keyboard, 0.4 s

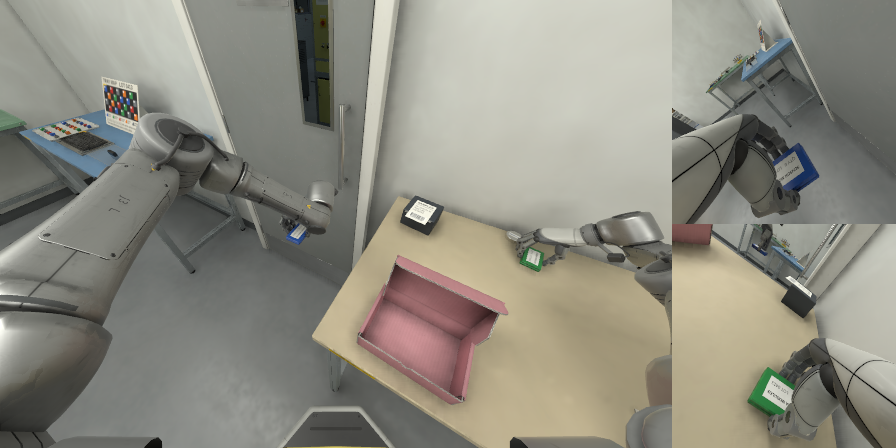R 666 621 455, 0 100 0, -77 0 64, 51, tips 13 16 134, 25 83 136, 6 83 135, -11 84 131. L -132 595 560, 0 100 0, 87 0 -49, 51, tips 13 -17 134, 25 -84 136, 7 -84 135, -12 -84 132. Base. Head 0 45. Camera 637, 0 71 70, 100 0 0

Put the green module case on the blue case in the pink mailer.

R> a1 s1 x15 thumb -1 -1 0 L> x15
